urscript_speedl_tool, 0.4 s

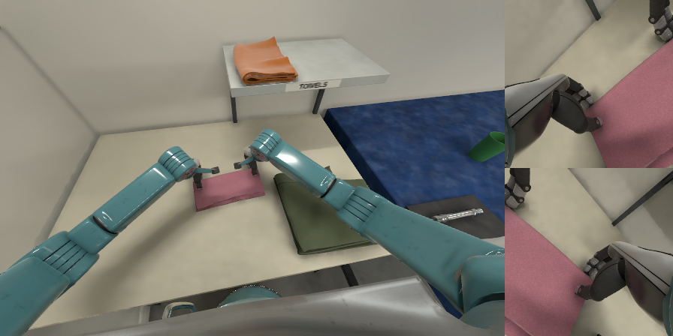R -2 548 421, 3 99 -10, -29 10 95, 34, tips 15 22 125, 21 72 126, 4 72 126. L -193 548 364, 3 99 -10, 29 -10 -95, 34, tips 15 -22 124, 21 -71 125, 4 -71 126. Base. Head -8 52. Camera 570, 0 79 61, 100 0 0

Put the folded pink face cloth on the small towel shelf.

speedl(in_tool([0.000, 0.001, 0.011, 0.01, 0.00, 0.00]), a=5) # right
rq_move(163) # right
set_thumb([0.000, 0.000, 0.000]) # right
set_index([0.000, 0.000, 0.000]) # right
set_middle([0.000, 0.000, 0.000]) # right
speedl(in_tool([0.000, -0.002, 0.009, 0.00, 0.00, 0.00]), a=5) # left
rq_move(164) # left
set_thumb([0.000, 0.000, 0.000]) # left
set_index([0.000, 0.000, 0.000]) # left
set_middle([0.000, 0.000, 0.000]) # left
set_base([0.000, 0.000, 0.000])
set_head([0.00, 0.00])
